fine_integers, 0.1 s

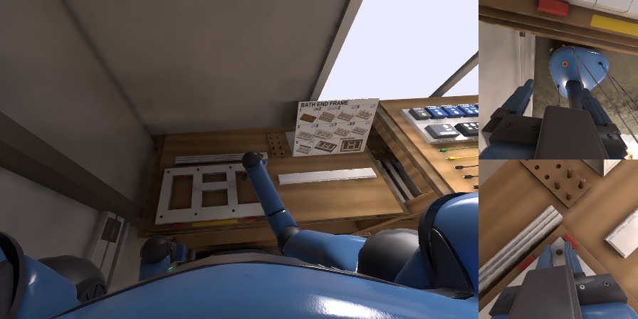R 573 -145 866, 45 -29 -85, -54 -84 0, 26. L 174 220 864, 0 0 -100, 0 -100 0, 94. Base. Head -4 56. Camera 101 -5 1621, 56 -4 -83, -7 -100 0
57291,-14504,86560,27589,-8174,7946,2649,17428,21978,86402,31401,41,25,9400,0,0,0,-730,9779

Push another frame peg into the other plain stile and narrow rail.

57302,-14509,87085,27589,-8175,7945,2653,17431,21980,86419,31401,41,24,9400,22,19,1,-739,9779
